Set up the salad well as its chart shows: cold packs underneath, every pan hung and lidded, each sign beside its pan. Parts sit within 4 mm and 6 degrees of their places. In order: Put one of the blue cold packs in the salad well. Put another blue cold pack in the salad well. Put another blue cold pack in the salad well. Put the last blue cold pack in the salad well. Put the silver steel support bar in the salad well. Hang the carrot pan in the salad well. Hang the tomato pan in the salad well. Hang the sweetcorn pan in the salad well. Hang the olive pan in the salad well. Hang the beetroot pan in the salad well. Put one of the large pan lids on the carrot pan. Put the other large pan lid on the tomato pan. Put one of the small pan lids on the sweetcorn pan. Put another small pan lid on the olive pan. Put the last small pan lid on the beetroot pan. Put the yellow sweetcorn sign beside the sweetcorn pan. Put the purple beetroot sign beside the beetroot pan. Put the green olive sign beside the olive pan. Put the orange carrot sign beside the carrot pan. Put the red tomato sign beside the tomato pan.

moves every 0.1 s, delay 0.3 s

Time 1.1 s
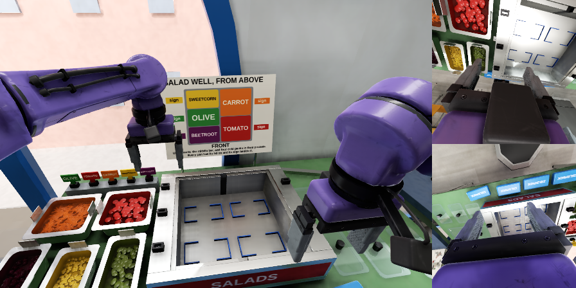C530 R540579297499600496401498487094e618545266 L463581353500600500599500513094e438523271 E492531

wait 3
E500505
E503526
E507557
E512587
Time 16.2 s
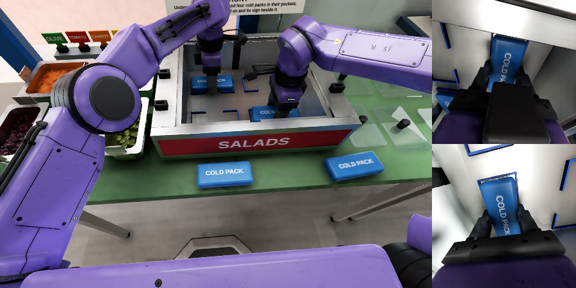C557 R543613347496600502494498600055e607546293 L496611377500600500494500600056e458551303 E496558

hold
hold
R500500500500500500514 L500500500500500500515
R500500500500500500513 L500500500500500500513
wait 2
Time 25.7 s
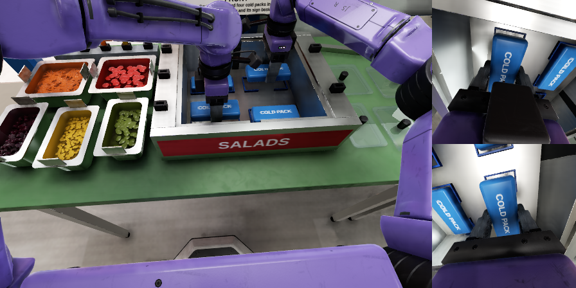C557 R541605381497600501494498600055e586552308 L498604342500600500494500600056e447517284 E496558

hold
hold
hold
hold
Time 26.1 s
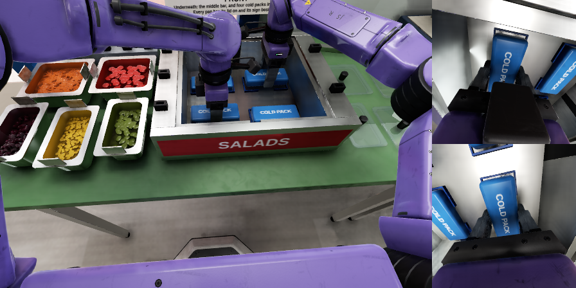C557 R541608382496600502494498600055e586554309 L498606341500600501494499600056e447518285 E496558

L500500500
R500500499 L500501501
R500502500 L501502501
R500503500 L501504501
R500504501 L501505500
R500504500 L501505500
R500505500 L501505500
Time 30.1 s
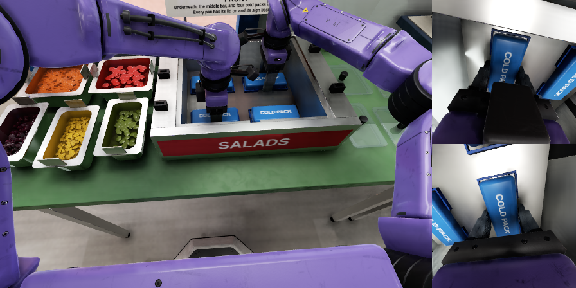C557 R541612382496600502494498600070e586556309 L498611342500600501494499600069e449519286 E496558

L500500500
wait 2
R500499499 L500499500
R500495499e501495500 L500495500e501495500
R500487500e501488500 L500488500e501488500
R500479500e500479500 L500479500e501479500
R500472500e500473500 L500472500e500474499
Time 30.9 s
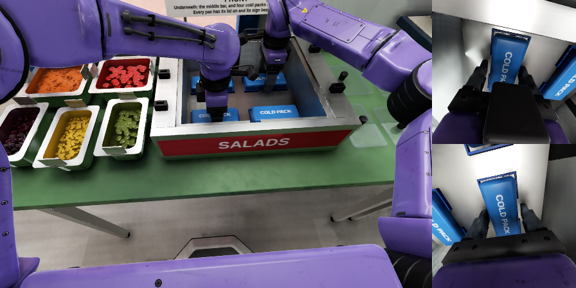C557 R541612382496600502494498600068e586556309 L498611342500600501494499600069e449519286 E496558

R500467500e500470499 L500467500e500471498
R500469500e500471500 L500469500e500472499
R500471500e500472500 L500471500e500472499
R500473500e500473500 L500472500e500473500
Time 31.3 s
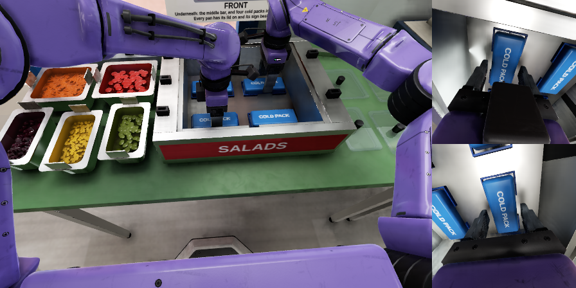C557 R541612382496600502494498600068e586556309 L498611342500600501494499600069e449519286 E496558

R500474500e500474500 L500474500e500474500
R500474499e500475500 L500474500e500474500
R500475499e501475500 L500475499e500474500
R500475500e500474500 L500474500e500474500
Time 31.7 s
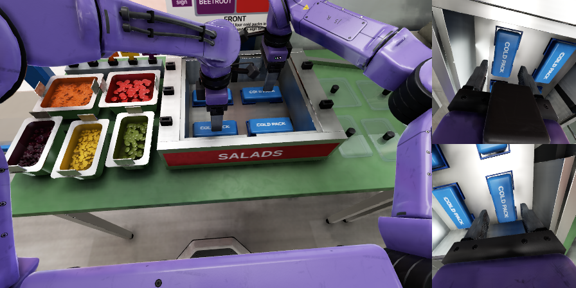C557 R541611382496600502494498600068e586555309 L498610342500600501494499600069e449518285 E496558

R500478500e500475500 L500477500e500475501
R500483500e501480500 L500483500e500480502
hold
hold
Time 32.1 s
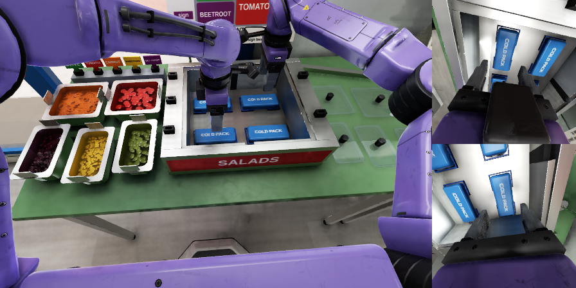C557 R541611382496600502494498600068e586556309 L498610342500600501494499600069e449519285 E496558

hold
hold
hold
R504494499 L492493499
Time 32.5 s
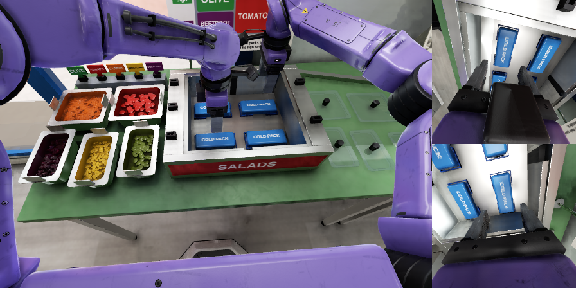C557 R541612382496600502494498600068e586557310 L499611342500600501494499600069e449519286 E496558

R510490498500500500503 L484486498500500500503
R518484496 L471480497500503500500
R525482495500501500493 L461478496500507500490
R533483495500502500500 L453482496500514500500e459488489
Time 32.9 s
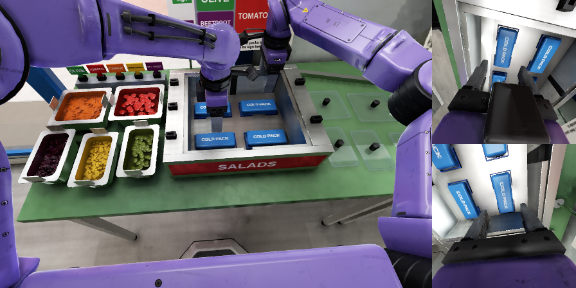C557 R542611382496600502494498600068e587556309 L497610342500600501494499600069e447518285 E496558

R539488497500503500497 L449487496500519501494
R542493499500505500500 L448492495500522501500
R543497500499506500497 L447495495499522501495e452499490
R543499500499506500500 L447496494499522500500
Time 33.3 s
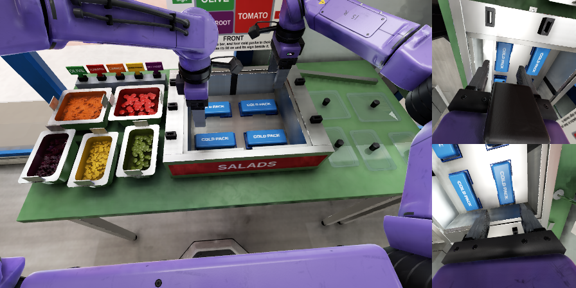C557 R549606380496600502494498600065e592554306 L486604341500600501501499600061e438514282 E496558

R543498500500506500497 L448496493499523500496
R542499500500505499500 L447496494500523500500e454507485
R543500499500506499497 L448495495500523501495
R543501499500506500500 L447494496500522501500
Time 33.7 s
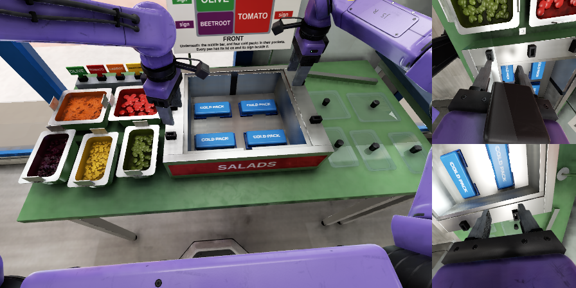C557 R564605380496600502501498600059e599553302 L468602340500600501527499596053e422513278 E496558

R543501500500506500497 L447494496499522501496e459514483
R543500500500505500500 L447494496499522501500
R543499500500505500500 L447494496500523501496
R542499500500505500500 L447495496500523501500e463519480
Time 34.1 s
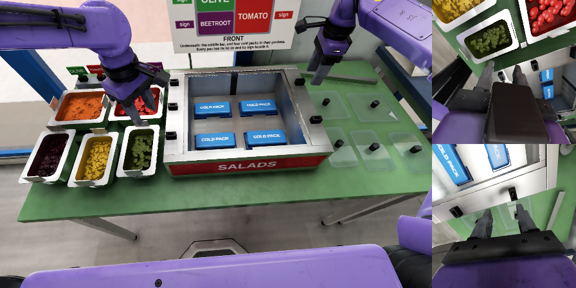C557 R579605379496600502508498600053e605554298 L450600339500600501552499585044e406516273 E496558

R542501500500505499496 L448495495500523501495
R542502501500504499500 L448495496499522501500
R543503502500503500500 L447494496499522501496e471523480
R543503503500503500500 L447494496499522501500
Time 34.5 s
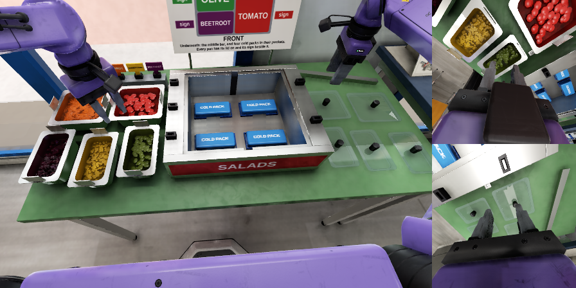C557 R594605379496600502514498599050e608554295 L432598337500600501573499568036e392522266 E496558

R542503503 L447494495500523501496
R542502503 L447494495500523501500
R542503503 L447495495500522500497e480525483
R539503502 L451495495499520501500
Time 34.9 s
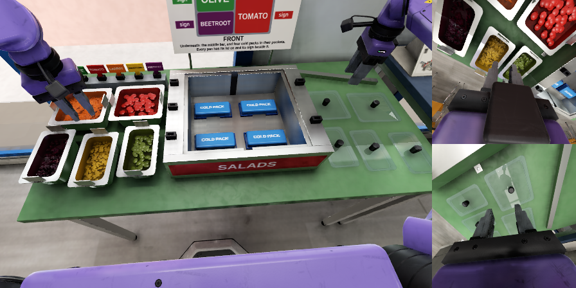C557 R609606379496600502518498598046e609555294 L414596336501600501589499546027e381530259 E496558

R534504502 L458496495499517501500
R525503501 L468497496499513501500e490517492
R518502501 L478498497500510501500
R510500501 L487499498
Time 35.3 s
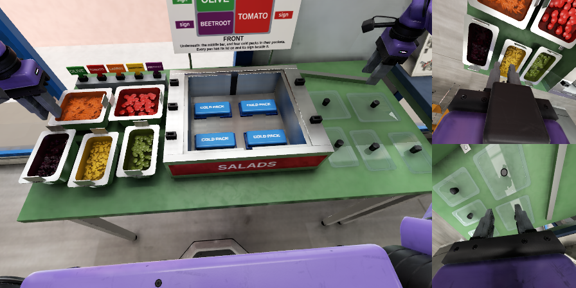C557 R624607380496600502519498598046e608556296 L397595335501600501598499521020e374538253 E496558

L494500499500502501503
hold
L500500500500500500495
R500500500
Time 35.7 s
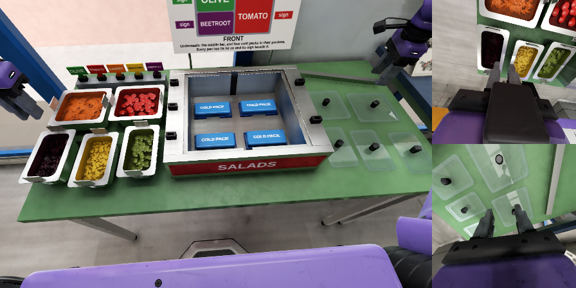C557 R631608380496600502519498598046e605558298 L388594334500600501600500507020e371543250 E496558

hold
L500499500
hold
hold
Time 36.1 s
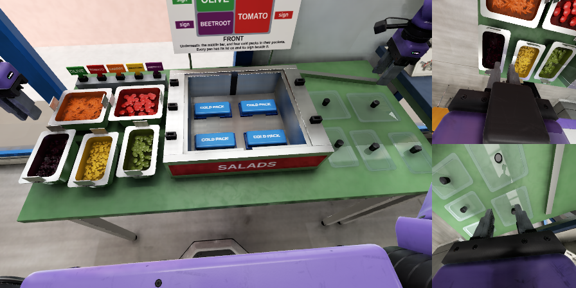C557 R631608381496600502519498598046e605558299 L387594334500600500600500507018e371544250 E496558

hold
L500500500 B501500500
B508500500
B522500500
B537500500
B549500500
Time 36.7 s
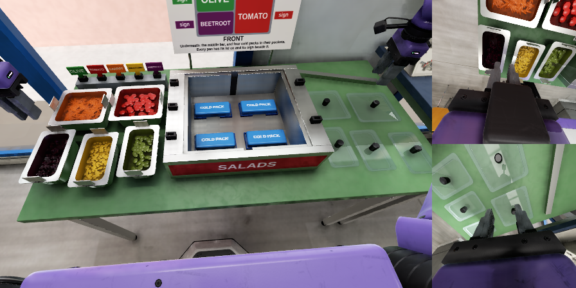C557 R631608381497600503519498598046e605558299 L387594334500600501600500507018e371544250 E496558

B556500500
B559500500
B557500500
B550500500
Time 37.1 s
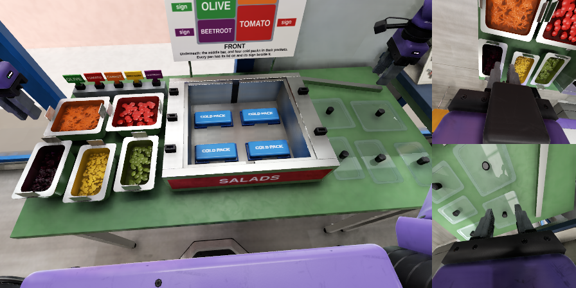C557 R631607381497600503519498598046e605558299 L387594334500600501600500507018e371544251 E496558

B539500500
B524500500
hold
hold
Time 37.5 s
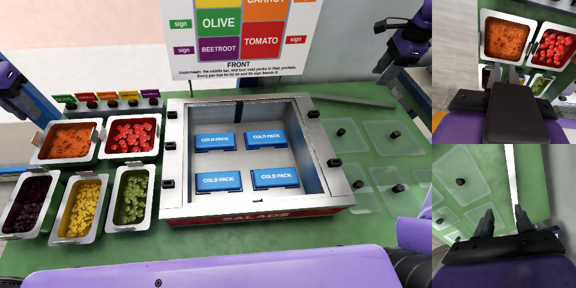C558 R631608380497600502519498598046e605558298 L387594334500600500600500507018e371543250 E496558

hold
hold
hold
hold
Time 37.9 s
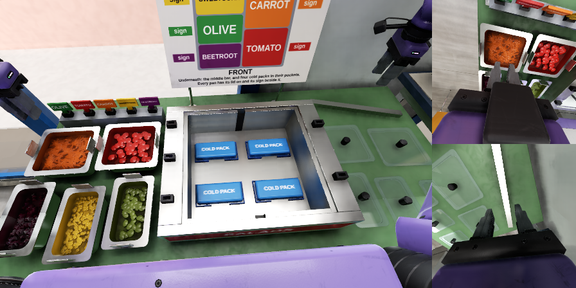C557 R631608381497600502519498598046e605558299 L387594334500600500600500507018e371543250 E496558

hold
hold
hold
hold
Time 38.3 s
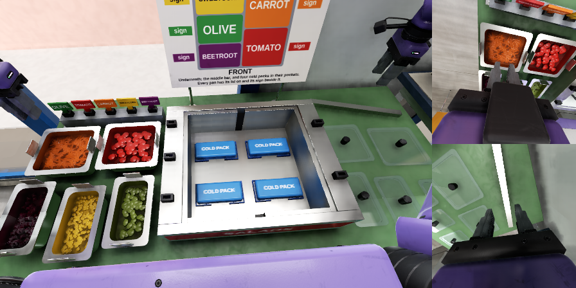C557 R631608380497600502519498598046e605558298 L387594334500600500600500507018e371543250 E496558

R500512501500500500503
R501524501
R502538501500500500494
R503546501
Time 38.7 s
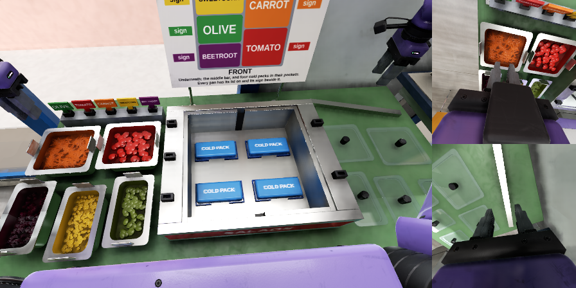C557 R631608381497600503519498598046e605558298 L387594334500600500600500507018e371543250 E496558

R502549502
R502549502
R501548502
R501547501
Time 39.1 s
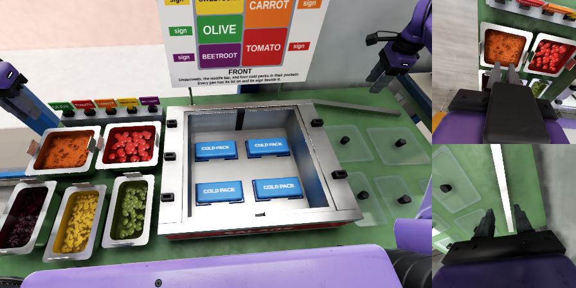C557 R632619381497600502519498598043e606562299 L387594334500600501600500507018e371543250 E496558

R501541501
R500533501
R500520500
hold
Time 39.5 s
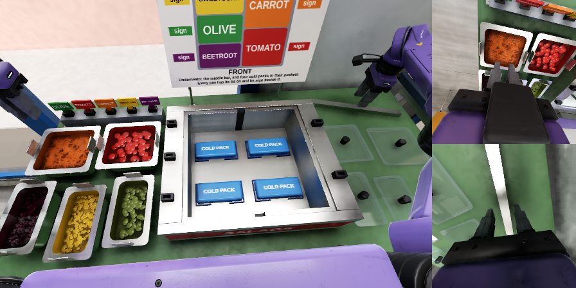C557 R632636382497600502519499598043e605570300 L387594334500600501600500507018e371543250 E496558

R500502500
hold
R500500500500500500465
hold
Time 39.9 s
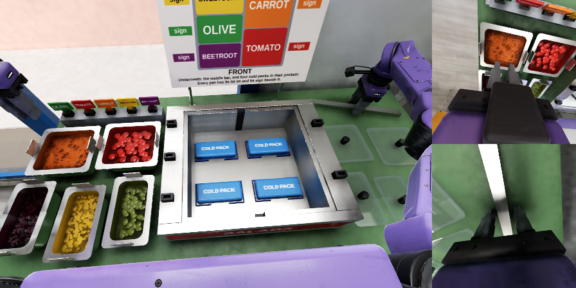C557 R632644382497600502519498598043e603575301 L387594334500600501600500507018e371543250 E496558

hold
hold
hold
hold
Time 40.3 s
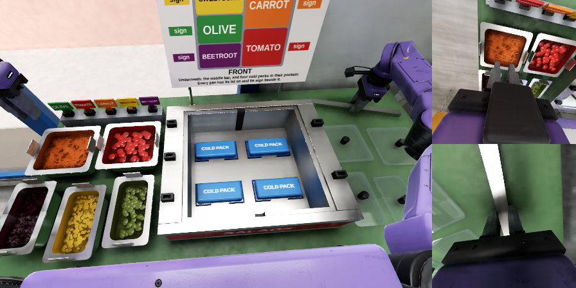C557 R632644382497600503519498598021e603575301 L387594334500600501600500507018e371543250 E496558

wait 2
R500491499
R500481498
R500468495
R499459490500499500500
R498453482500498500500
R497452476500497500500
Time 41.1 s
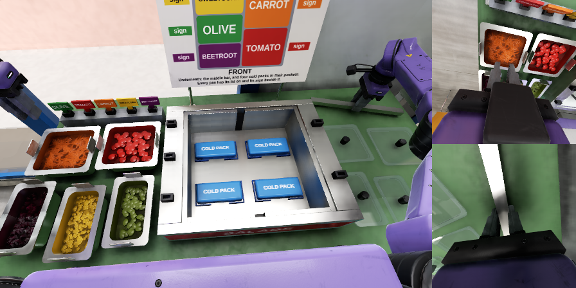C557 R632641381497600502519498598021e604573300 L387594334500600500600500507018e371543250 E496558

R496452472500496501500
R494453470499496501500
R490455468499493501500
R485459465499490500500
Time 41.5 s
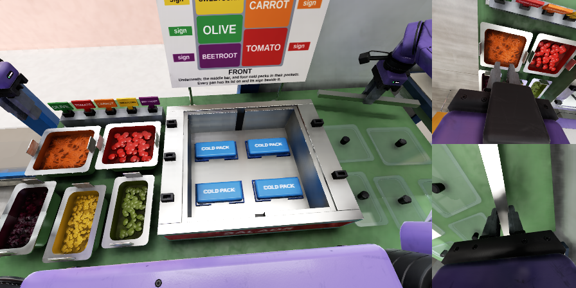C557 R632625375497600503516497599021e613565292 L387594334500600500600500507018e371543250 E496558

R478467462499486500500
R471476461499483500500
R465487462499481501500
R462494465499479501500
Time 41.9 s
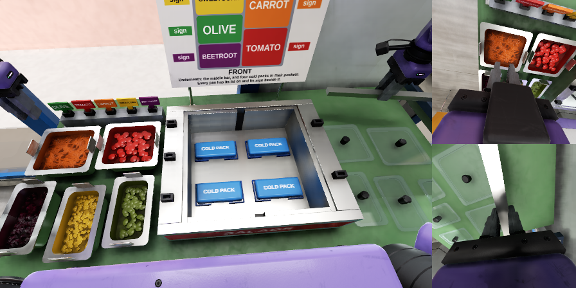C557 R628611364497600503507497600021e621559280 L387594334500600500600500507018e371543250 E496558

R461498467499479501500
R461500468499479500500
R462501468499479500500
R462501467499478500500
